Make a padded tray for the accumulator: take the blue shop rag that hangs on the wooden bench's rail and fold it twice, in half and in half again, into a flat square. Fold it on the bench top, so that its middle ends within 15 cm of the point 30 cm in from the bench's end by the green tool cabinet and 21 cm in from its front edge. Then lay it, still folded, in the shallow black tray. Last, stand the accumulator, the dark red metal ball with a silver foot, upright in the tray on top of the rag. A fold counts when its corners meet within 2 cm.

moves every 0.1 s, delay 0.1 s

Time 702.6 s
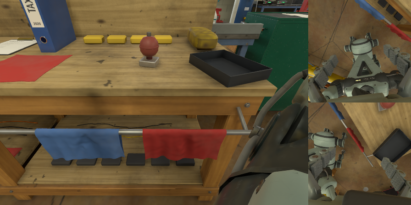C535 R518482353500600500571500571116e576460306 L448490290500600500570500571116e431450209

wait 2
R503501501500501501500
R506502502
R510504502500502502500
R514506503500503504500
R517509504500503505500
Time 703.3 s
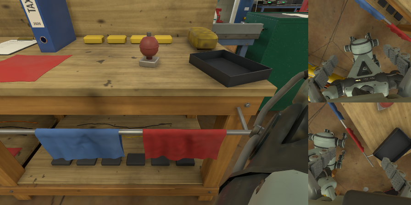C535 R520483354498600500572502569116e579462306 L448490290500600500570500571116e431450209

R519511504499504505500
R520514504499504506500
R520517505499504507500
R519521505499504507500
R517524504498503507500
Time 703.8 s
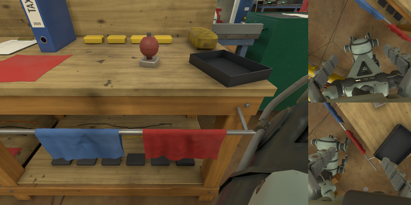C535 R530490356486599499576511564116e593473307 L448490290500600500570500571116e431450209

R513526504498502507500
R510528504498501507500
R506530503498500507500
R501532503498498506500
R496532502499497505500
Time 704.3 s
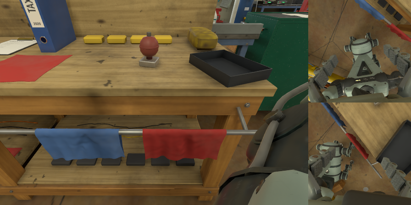C535 R537503358473596497576523561116e605494311 L448490290500600500570500571116e431450209

R491531501499495505500
R486530500500493504500e501535514
R481529499501492502500e495533518
R476526497502491502500e490532521
R471522495503490502500e486530523
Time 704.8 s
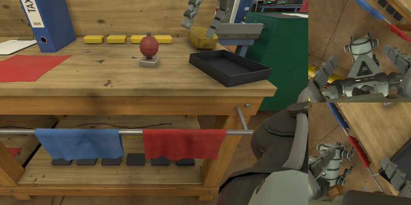C535 R532521359464593493567531567116e607514320 L448490290500600500570500571116e431450209

R466518492504488501500e481526525
R463514490506487500500e477520525
R461510488507487500500e474516524
R460505486508487501500e473509523 Le499498499
R461501485510487500500e473503521 Le500501500
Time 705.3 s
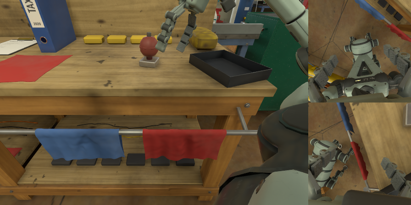C535 R512532354464593494548524584116e596528333 L448491290500600500570500571116e431450209

R462498483511487499500e471498520 Le500503500
R464496482511488499500e471494517
R467495482512488500500e473490514
R471494482513488499500e475487512
R474493482513489499500e476485510
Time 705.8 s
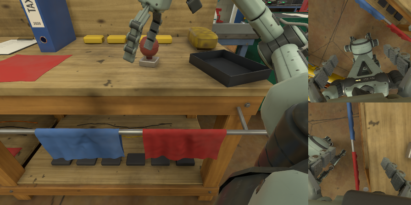C535 R491530344466594505527504596116e579526344 L448490290500600500570500571116e431450209

R477493483512491499500e477484508
R480493484511492499500e481484506
R483493485511492499500e482483504
R486494487511493499500e484485503
R489495489509495499500e487485501
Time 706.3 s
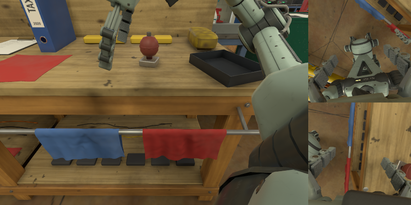C535 R479527335467592522509480598116e566516348 L448490290500600500570500571116e431450209

R491496491507496499500e490486500
R493496493506496499500e492489500
R495497495505497499500e494491500
R497498497503498500500e498494499
R498499498
